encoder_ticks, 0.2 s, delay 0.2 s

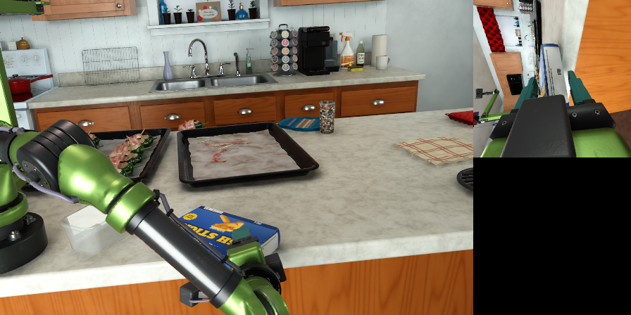R joints 46 80 21 53 -3 122 -99, 459 -117 960, 4 98 -20, 23 -21 -95, 62. Camera 409 -725 1335, 6 95 -32, 99 -9 -6
2570,2962,2289,2653,2016,3439,919,62

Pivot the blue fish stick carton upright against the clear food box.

2567,2921,2292,2701,2032,3404,922,62
